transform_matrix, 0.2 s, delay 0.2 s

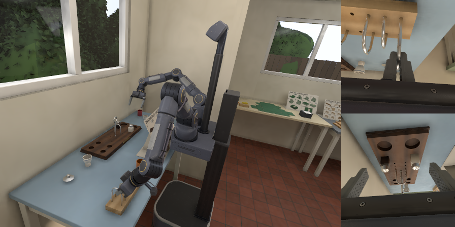R 608 -93 184, -5 57 -82, -100 -8 0, 107. L 186 682 105, 62 4 -79, -7 100 0, 5. Base. Camera -175 1153 721, 31 -87 -37, -92 -38 11
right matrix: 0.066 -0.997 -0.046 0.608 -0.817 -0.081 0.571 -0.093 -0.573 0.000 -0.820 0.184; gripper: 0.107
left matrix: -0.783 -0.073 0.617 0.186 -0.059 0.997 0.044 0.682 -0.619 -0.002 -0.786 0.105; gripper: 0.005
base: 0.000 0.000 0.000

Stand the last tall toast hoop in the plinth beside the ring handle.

right matrix: 0.066 -0.997 -0.046 0.608 -0.816 -0.081 0.572 -0.092 -0.574 0.000 -0.819 0.184
left matrix: -0.783 -0.074 0.618 0.188 -0.060 0.997 0.044 0.682 -0.619 -0.002 -0.785 0.143; gripper: 0.000
